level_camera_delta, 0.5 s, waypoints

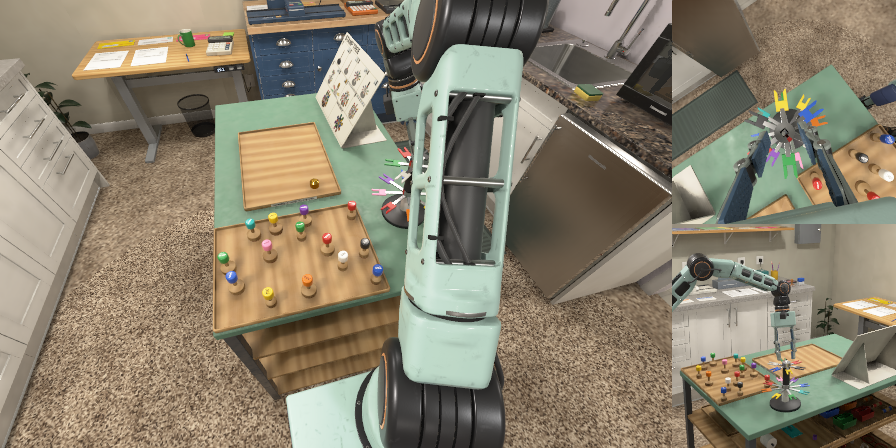R 208 468 641, 33 94 -2, -7 1 -100, 50. Base. Head -15 50. Camera 703, 0 77 64, 100 0 0

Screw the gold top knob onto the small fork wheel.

R419471508500488513500 B500500500 E500500
